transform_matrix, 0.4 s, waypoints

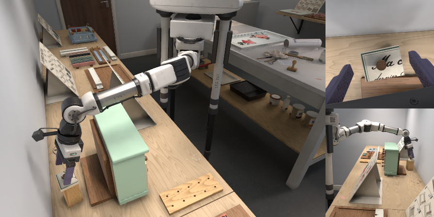R 906 -309 144, 27 -23 -93, -66 -75 0, 90. Base. Camera 1310 128 718, -81 -20 -55, -24 97 0
matrix: 0.702 -0.658 0.272 0.906 -0.615 -0.753 -0.232 -0.309 0.358 -0.004 -0.934 0.144; gripper: 0.090
base: 0.000 0.000 0.000

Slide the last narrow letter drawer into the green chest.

matrix: 0.697 -0.664 0.272 0.905 -0.621 -0.748 -0.235 -0.310 0.359 -0.005 -0.933 0.094
